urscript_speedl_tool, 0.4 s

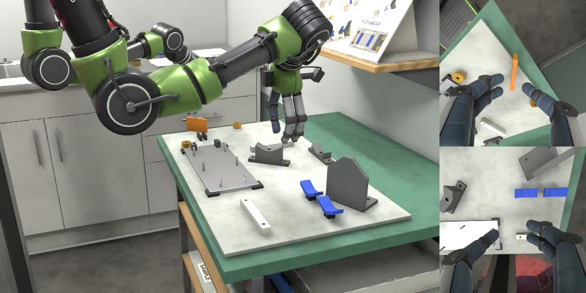R 124 322 880, 0 100 1, 35 1 -94, 42, tips 0 -30 146, 12 29 147, -12 29 147. L -91 395 1321, 16 99 -7, 43 0 90, 28, tips 0 23 145, 12 -22 147, -12 -22 147. Base. Camera 487, -1 37 93, 100 3 0

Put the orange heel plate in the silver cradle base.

speedl(in_tool([0.000, 0.000, 0.000, 0.00, 0.00, 0.00]), a=5) # right
rq_move(170) # right
set_thumb([0.000, 0.000, 0.000]) # right
set_index([0.000, 0.000, 0.000]) # right
set_middle([0.000, 0.000, 0.000]) # right
speedl(in_tool([0.010, 0.002, 0.081, 0.00, 0.00, 0.02]), a=5) # left
rq_move(199) # left
set_thumb([0.000, 0.000, 0.000]) # left
set_index([0.000, 0.000, 0.000]) # left
set_middle([0.000, 0.000, 0.000]) # left
set_base([0.000, 0.000, 0.000])
